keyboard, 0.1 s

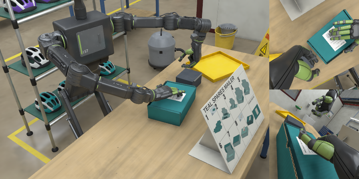R 124 847 1160, 43 86 27, 77 -51 38, 15, tips 91 68 74, 27 101 126, 4 95 127, -11 108 121, -37 123 85. L 208 710 1305, -71 63 30, -51 -76 40, 17, tips 15 -31 124, 24 -63 125, 7 -63 125, -10 -40 66, -21 -39 59. Base. Camera 1768, -4 55 83, 100 7 0

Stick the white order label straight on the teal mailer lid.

R> d1 f3 w3 e1 z4 index -1 1 0 middle 0 8 -1 L> x1
